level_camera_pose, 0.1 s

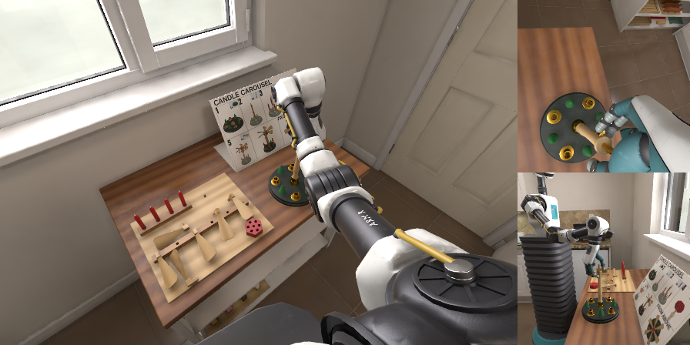R 135 560 613, -46 88 9, 87 47 -17, 34, tips 15 22 125, 24 72 125, 6 71 125, -10 41 63, -22 40 57. Base. Head -28 49. Camera 1560, 0 75 66, 100 0 0
R534640403454588509587547483034t500500500i500500500m500500500r500500500l500500500 B500500500 E500500

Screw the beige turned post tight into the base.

R534640403456588485584547527034i500501500r500499502l500500501
